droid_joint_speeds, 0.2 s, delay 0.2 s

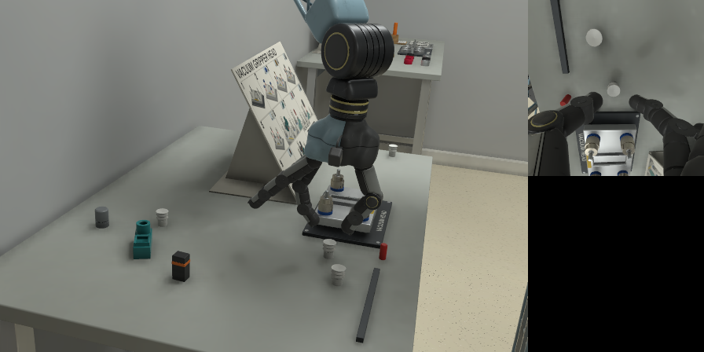R joints -3 93 34 126 44 -53 -38, 305 257 74, 5 0 -100, 99 12 5, 37, tips 0 -31 176, 30 125 157, 0 29 178, -30 122 159. Torso joints 911. Base. Camera 49 1141 488, 37 -86 -35, -91 -41 5

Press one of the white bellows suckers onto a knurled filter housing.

[-0.01, 0.04, -0.02, -0.05, -0.02, 0.02, 0.00, 0.76, 0.000, 0.000, 0.000, 0.000, 0.000, 0.000, 0.000, 0.000, 0.000, 0.000, 0.000, 0.000, -0.001, 0.000, 0.000, 0.00]
